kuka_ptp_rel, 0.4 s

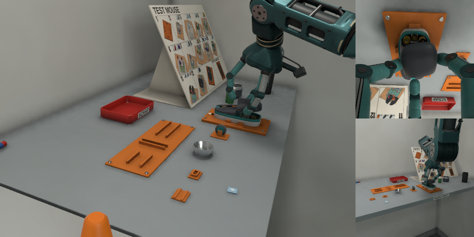R joints 60 5 99 -34 -95 -82, 228 -349 66, 22 -18 -96, 91 38 14, 50, tips 0 -30 151, 40 23 155, -21 12 152. Torso joints 813. Base. Camera 633 317 307, -31 -87 -38, -95 30 8

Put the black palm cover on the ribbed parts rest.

PTP_REL {A1 -1.27, A2 -0.64, A3 3.29, A4 3.77, A5 3.61, A6 -10.25}
GRIP(35.4)
